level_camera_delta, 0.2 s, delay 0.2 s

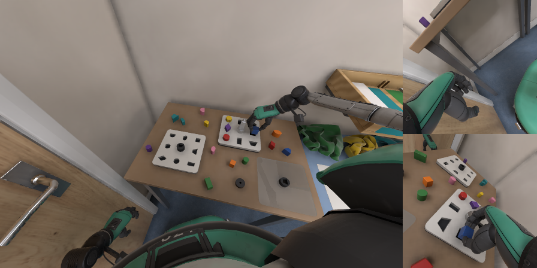R 277 489 434, 0 100 0, -98 0 20, 23, tips 15 27 124, 24 65 125, 6 65 125, -10 43 56, -22 42 51. L -289 708 62, -1 100 -1, -21 -1 -98, 40, tips 15 -19 125, 21 -74 125, 4 -74 125, -12 -75 122, -27 -77 109. Base. Camera 1353, 1 78 63, 100 -2 0

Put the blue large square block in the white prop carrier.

R498509501500498500485t502519494i498490497m501491496r500500500l501500500 L500500500t501500499i500500500m500499500r500500500l500500500 B500500500
